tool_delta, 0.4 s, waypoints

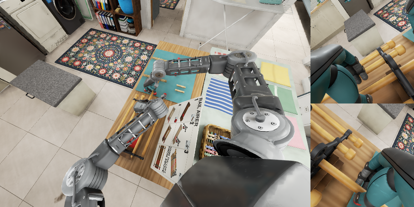R -17 638 390, 31 95 -11, -90 32 29, 10, tips 15 35 124, 24 60 125, 7 59 125, -10 43 56. L -78 622 239, -1 100 4, 92 3 -39, 28, tips 15 -25 124, 23 -68 125, 6 -69 126, -10 -40 66. Base. Camera 1588, 0 91 42, 100 0 0

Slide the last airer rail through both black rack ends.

R532501499500500501490t501519493i499493498m499490495r500500500 L499500511507497500501t500500500i500499500m500499500r500500500 B500500500
